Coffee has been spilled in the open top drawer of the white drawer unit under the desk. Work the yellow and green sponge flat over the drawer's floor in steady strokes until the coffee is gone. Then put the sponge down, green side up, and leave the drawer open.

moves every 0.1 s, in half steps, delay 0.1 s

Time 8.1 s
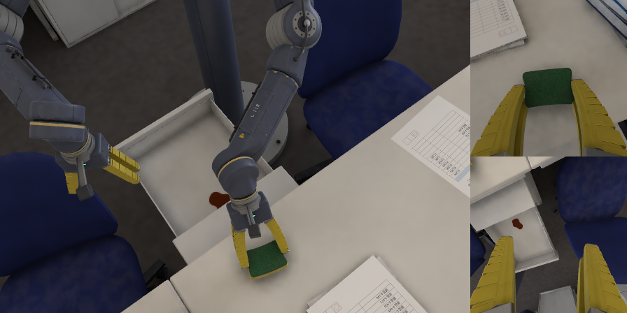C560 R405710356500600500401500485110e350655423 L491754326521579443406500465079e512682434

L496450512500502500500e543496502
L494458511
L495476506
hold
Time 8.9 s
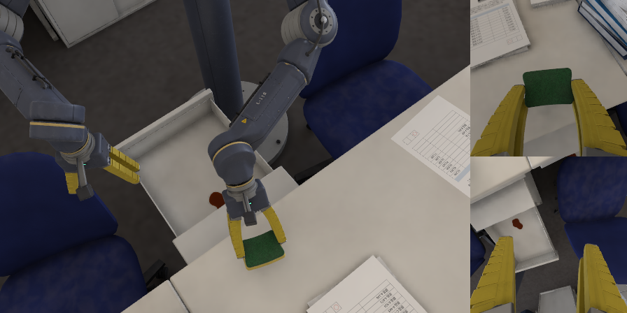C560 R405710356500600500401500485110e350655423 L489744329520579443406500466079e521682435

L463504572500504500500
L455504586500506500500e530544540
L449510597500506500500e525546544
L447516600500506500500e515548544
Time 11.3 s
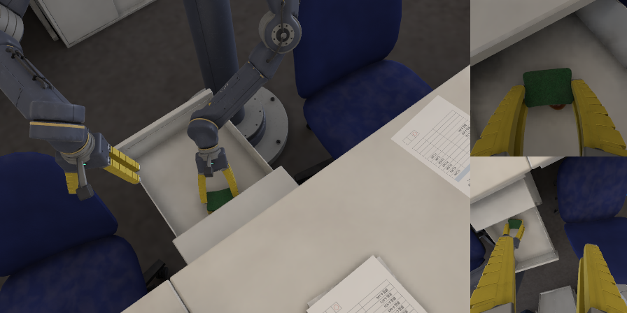C560 R405710356500600500401500485110e350655423 L455811389511579440402500481079e505714466

L534512495
L554504491
L550502480
L527502470
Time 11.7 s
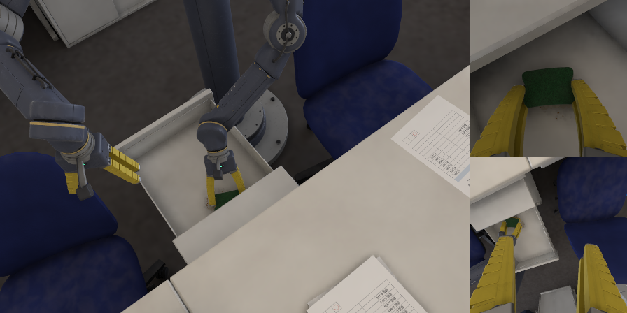C560 R405710356500600500401500485110e350655423 L463813388511579440402499481079e508714466

L489502462500502500500e462482474
L458500459500504500500e429478472
L441498458500506500500e406474475
L440502467500508500500
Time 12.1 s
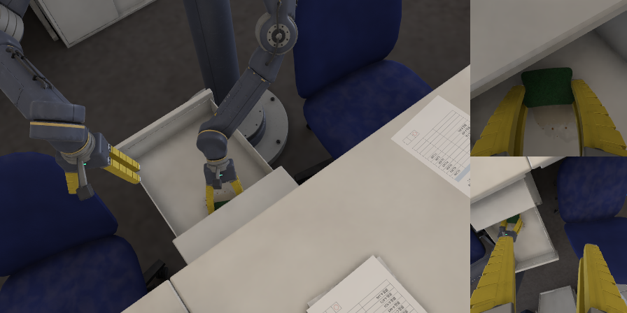C560 R405710356500600500401500485110e350655423 L459813380510579440401499483079e503711462

L442500491500504500500
L447500520500498500500
L468502543500492500500
L493504552500492500500
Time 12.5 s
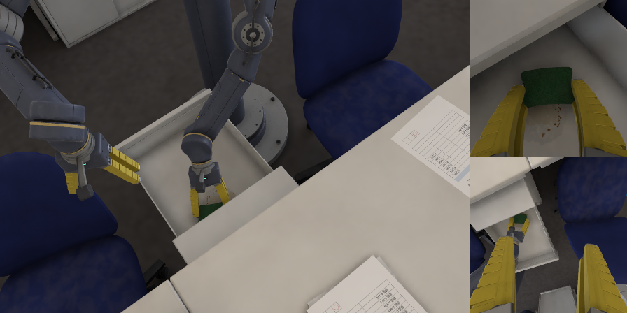C560 R405710356500600500401500485110e351655423 L448813379509579440401499484079e487708461

L526502552
L550502547e594526518
L562502541
L560502543
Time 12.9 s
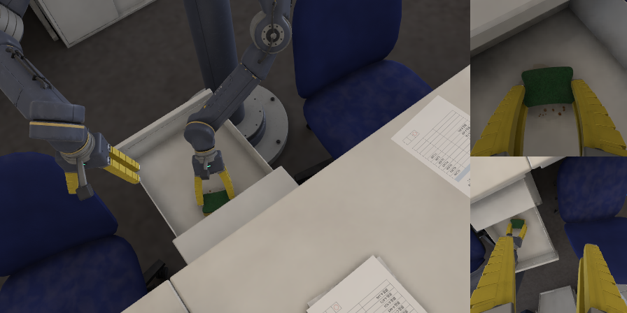C560 R405710356500600500401500485110e350655423 L453813389511579440402499482079e499713466

L548502549
L529502552
L496502555
L468500549e492514524
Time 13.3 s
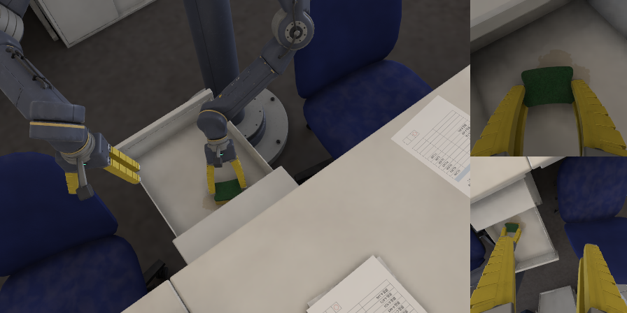C560 R405710356500600500401500485110e350655423 L461813399510579440402499482079e514717472

L448500529e461506508
L440502503
L438500479500506500500
L439500464500514500500
